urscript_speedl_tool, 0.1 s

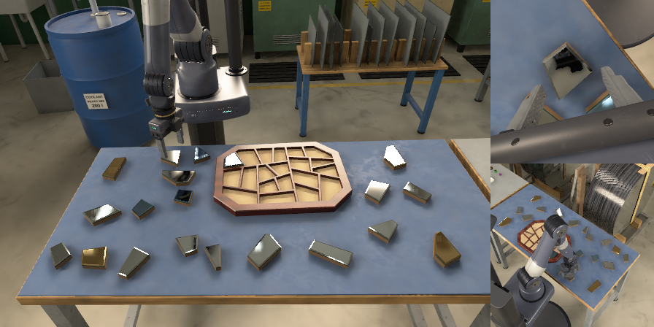R -270 673 938, 0 100 0, 49 0 87, 76. Base. Camera 722, -3 63 78, 100 5 0

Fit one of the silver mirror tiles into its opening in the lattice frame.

speedl(in_tool([0.000, 0.002, 0.063, 0.00, 0.00, 0.00]), a=5)
rq_move(78)
set_base([0.000, 0.000, 0.00])
